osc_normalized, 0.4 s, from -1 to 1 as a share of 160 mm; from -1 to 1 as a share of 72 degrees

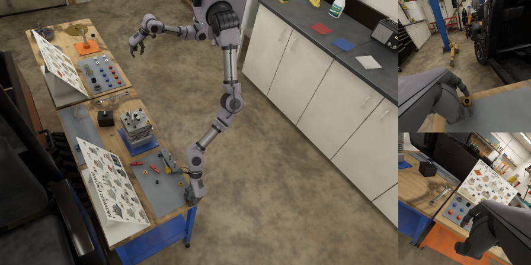R 380 -269 158, -1 0 -100, 98 17 -1, 19, tips 15 22 124, 23 71 125, 5 43 74, -11 40 66, -27 37 60. L 307 712 11, 42 7 -91, 37 -92 10, 11, tips 15 -29 124, 22 -65 125, 5 -43 74, -11 -40 66, -27 -38 60. Base. Camera 526 1228 1256, -25 -57 -78, -95 29 9

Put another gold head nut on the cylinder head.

[0.000, 0.000, 0.000, 0.000, 0.000, 0.000, 0.59, 0.000, 0.000, 0.000, 0.000, 0.000, 0.000, 0.000, 0.000, 0.000, 0.000, 0.000, 0.000, 0.000, 0.000, 0.000, -0.012, -0.007, 0.000, 0.000, 0.000, 0.000, 0.82, 0.001, -0.024, -0.001, 0.002, 0.017, 0.000, 0.000, 0.000, 0.000, 0.000, 0.000, 0.000, 0.000, 0.000, 0.000, 0.000, 0.000, 0.000]
